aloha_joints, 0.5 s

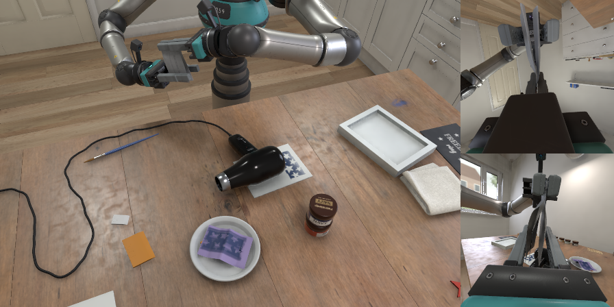R joints 48 39 -67 98 -2 42 -115, 389 72 216, 0 95 31, 100 0 0, 32. L joints 73 55 -64 109 135 -50 128, 390 2 275, 1 -95 -31, 100 1 0, 2. Torso joints 139. Camera 1024 499 744, -60 -29 -74, -45 89 1
[1.275, 0.963, -1.109, 1.903, 2.364, -0.876, 2.239, 0.03, 0.839, 0.682, -1.173, 1.705, -0.030, 0.735, -2.003, 0.40, 0.139]

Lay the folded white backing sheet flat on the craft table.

[1.279, 0.989, -1.096, 1.904, 2.370, -0.899, 2.228, 0.00, 0.798, 0.761, -1.144, 1.684, -0.025, 0.840, -2.005, 0.46, 0.139]
